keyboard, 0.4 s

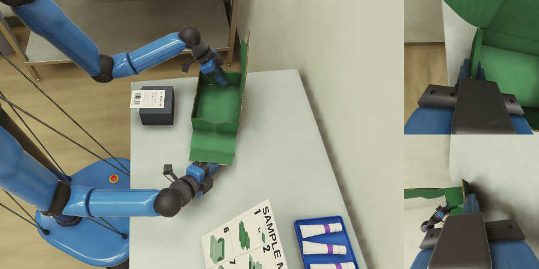R 46 909 436, 60 40 69, -5 88 -47, 0. L 86 920 794, 56 82 -14, -12 -8 -99, 13. Base. Camera 1827, 0 86 52, 100 0 0

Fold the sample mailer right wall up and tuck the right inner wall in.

R> r22 w10 z15 L> a1 s1 i4 x13
